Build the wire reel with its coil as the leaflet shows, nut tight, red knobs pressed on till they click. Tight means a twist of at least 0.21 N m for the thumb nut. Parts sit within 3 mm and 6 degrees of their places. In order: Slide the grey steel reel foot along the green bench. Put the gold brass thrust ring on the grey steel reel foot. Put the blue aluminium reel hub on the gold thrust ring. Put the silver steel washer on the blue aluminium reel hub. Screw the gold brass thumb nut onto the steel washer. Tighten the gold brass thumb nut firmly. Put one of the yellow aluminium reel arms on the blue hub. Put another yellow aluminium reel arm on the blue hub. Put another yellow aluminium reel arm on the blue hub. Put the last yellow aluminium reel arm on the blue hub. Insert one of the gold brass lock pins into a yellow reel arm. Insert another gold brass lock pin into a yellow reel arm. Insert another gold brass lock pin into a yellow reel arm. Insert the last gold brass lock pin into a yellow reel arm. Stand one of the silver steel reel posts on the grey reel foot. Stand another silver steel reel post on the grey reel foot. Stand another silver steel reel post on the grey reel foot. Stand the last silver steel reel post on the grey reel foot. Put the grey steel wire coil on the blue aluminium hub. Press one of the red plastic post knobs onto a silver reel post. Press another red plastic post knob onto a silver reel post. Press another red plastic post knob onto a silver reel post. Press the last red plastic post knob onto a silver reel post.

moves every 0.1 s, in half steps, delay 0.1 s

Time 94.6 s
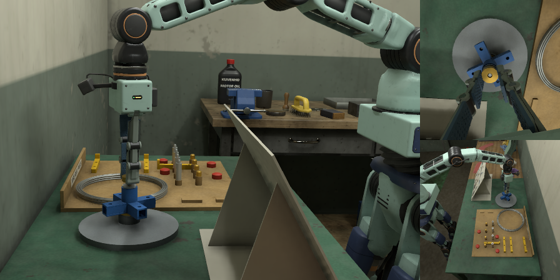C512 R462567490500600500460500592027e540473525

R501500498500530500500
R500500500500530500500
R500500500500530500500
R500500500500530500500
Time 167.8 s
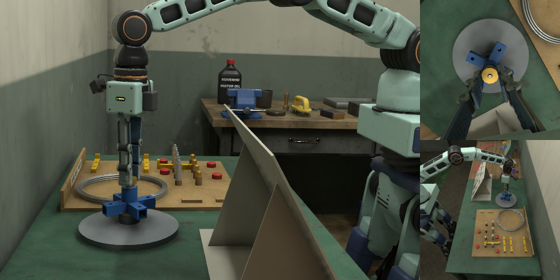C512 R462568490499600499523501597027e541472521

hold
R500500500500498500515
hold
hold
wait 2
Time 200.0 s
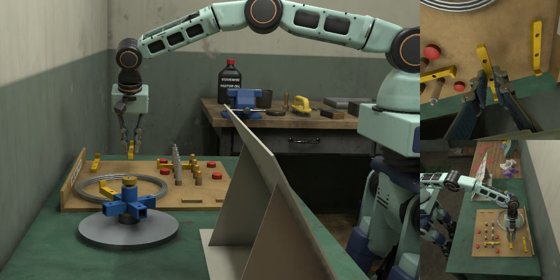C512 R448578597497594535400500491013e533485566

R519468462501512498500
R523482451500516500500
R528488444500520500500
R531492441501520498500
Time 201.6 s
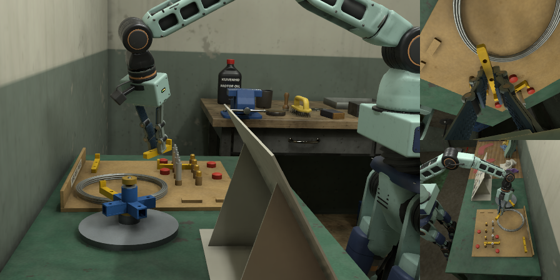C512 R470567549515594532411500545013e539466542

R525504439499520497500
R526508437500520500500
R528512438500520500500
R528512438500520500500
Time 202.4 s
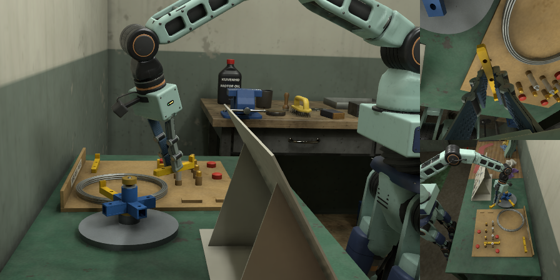C512 R482571523525593526428500569013e540468530

R518518447500518500500
R515522456498514499500
R510524465498512499500
R501524477500508500500
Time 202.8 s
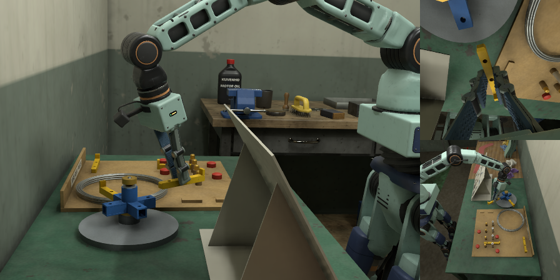C512 R486575511528593522438500578013e540471526

R499526485500506500500
R497522490
R498514495
R499506497
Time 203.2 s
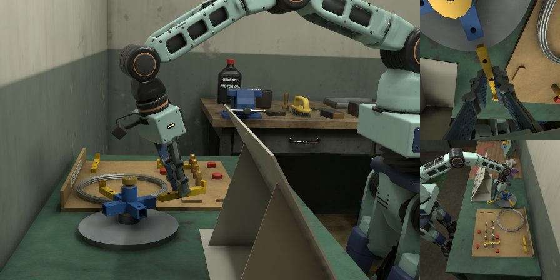C512 R486580507529593521442500581013e539476524

R501502498
hold
hold
R498498499500502500500
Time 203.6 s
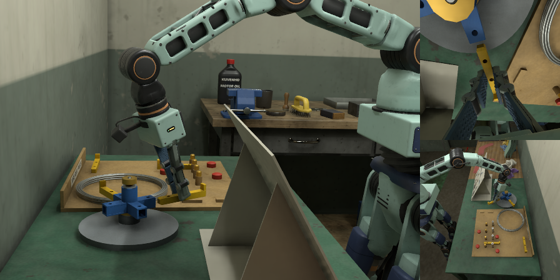C512 R486581507529594520442500581013e539476524

R496498499
R495498496500502500500
R496498494500502500500
R496500494
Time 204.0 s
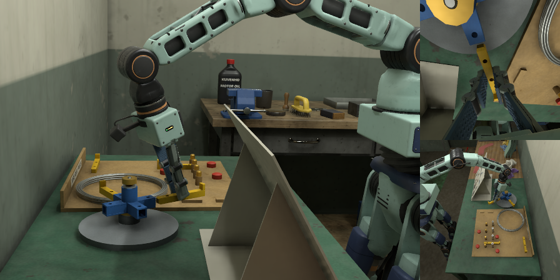C512 R486580506529594520443500582013e539477524

R493500496
R493500496
R493498496
R493498496
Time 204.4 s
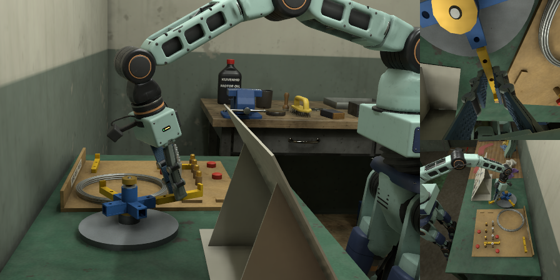C512 R484580505529594520443500582013e538479523

R493500496
R493500496
R493500496
R491500495
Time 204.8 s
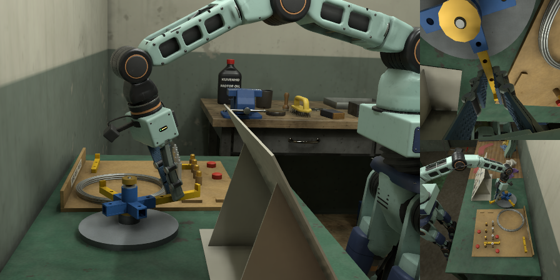C512 R483580504529594520443500582013e538482523

R491500495
R491500495
R489500494
R490500492
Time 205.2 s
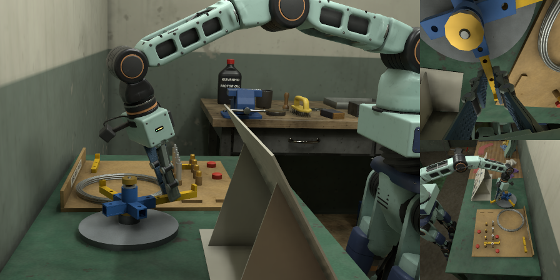C512 R481580503529594520443500582013e537485522

R492500493
R491500495
R489500494
R490500492
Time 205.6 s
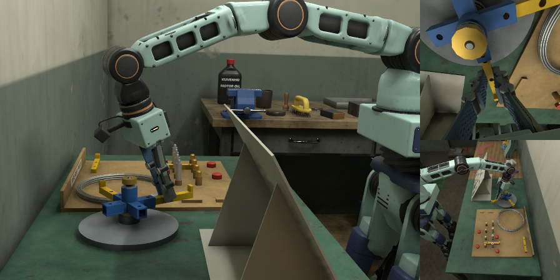C512 R479580502529594520443500582013e536490521

R492500493
R493500496
R495500496
R495500496
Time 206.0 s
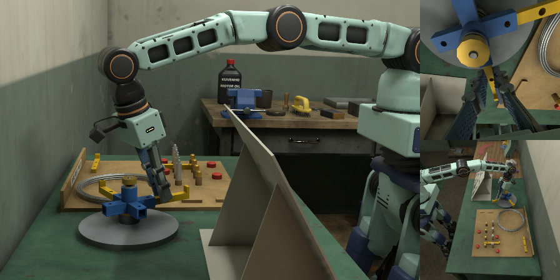C512 R477580500529594520443500582013e536496520

R496500499
R496500499
hold
R499500497
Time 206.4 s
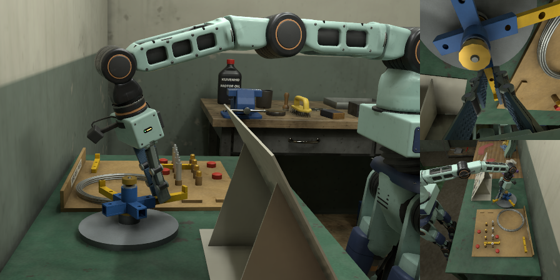C512 R476580500529594520443500582013e536500519

hold
hold
R496500501500496500500
R495500502500492500500
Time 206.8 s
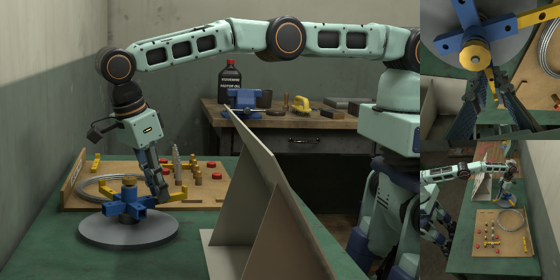C512 R476580500529593520443500582013e536501519

R492500506499488502500
R491500508499484502500
R488500511499478502500
R485498512502474501500
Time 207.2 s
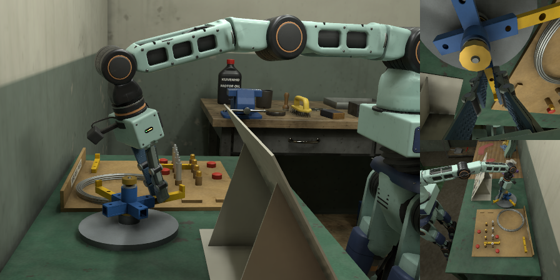C512 R475580501527594522436500577013e536500519

R483498511502470501500
R483500513500468500500
R481500512499466502500
R480500510499466502500
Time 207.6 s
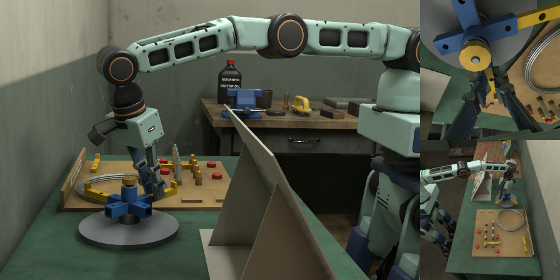C512 R473580504522593528421501561013e537499518

R480498510500466500500
R478498507500466500500
R478500507501466503500
R479500505501468503500
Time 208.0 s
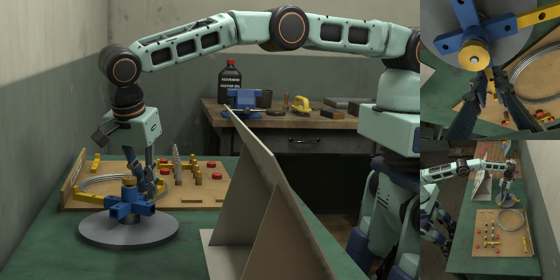C512 R469580506515593533408501538013e537495518

R477498505499466502500
R478498503500466500500
R478498501500468500500
R478500501499468502500
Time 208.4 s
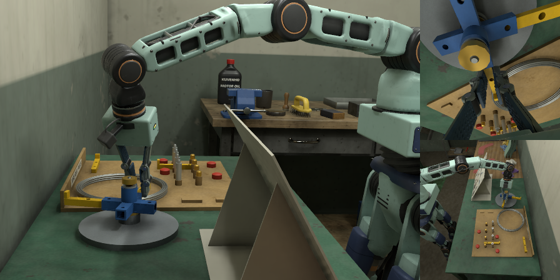C512 R464580507505593535401500513013e538491518

R479500499499468502500
R478500497500468500500
R478500497500468500500
R479500495499468502500
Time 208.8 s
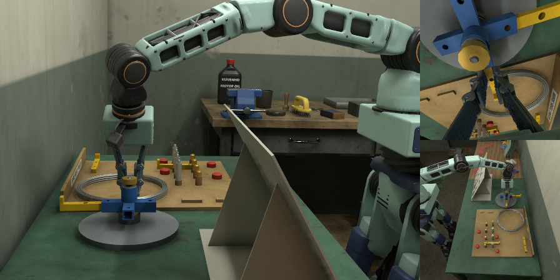C512 R460580507496593536401501488013e538488518

R479500495499468502500
R479500493499468502500
R481500493499470502500
R484500492500474500500
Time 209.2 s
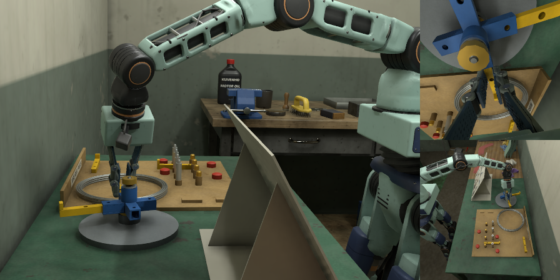C512 R456580506487593533407500463013e539484519

R486500493500480500500
R487500494499482502500
R491500495499486502500
R492500497500492500500
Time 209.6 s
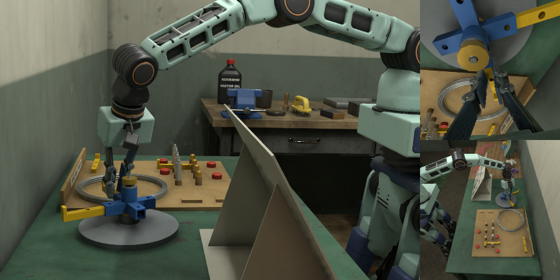C512 R453580505482593531415501448013e539482520

hold
R498500499
hold
hold
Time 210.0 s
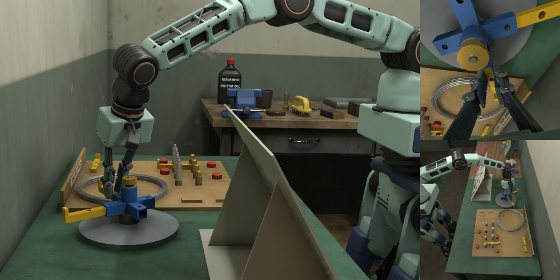C512 R452580504480593530418501443013e539482520

R498500499499502502514
R498500499499502502504
hold
hold
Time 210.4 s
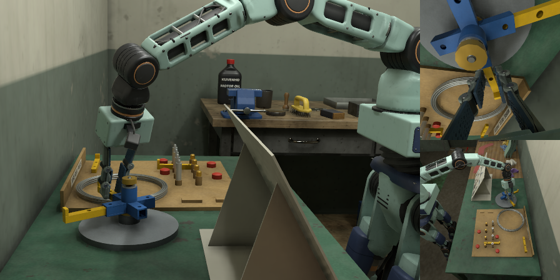C512 R452580504479593529418500443024e539481520

R502500501
hold
R500500500500500500510
hold
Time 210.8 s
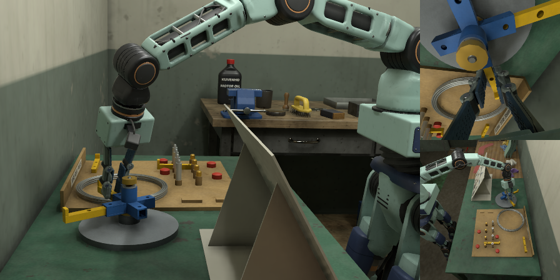C512 R452580504480593530418500443018e539481520

hold
hold
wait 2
R502492501
R502484501
